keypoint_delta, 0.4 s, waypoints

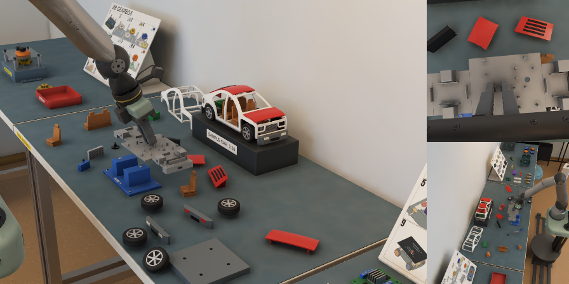R -156 552 1311, 31 93 21, 57 0 -82, 12. Base. Camera 671, 0 39 92, 100 0 0

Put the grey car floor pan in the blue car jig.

R441526518508501488494501507 B500500500
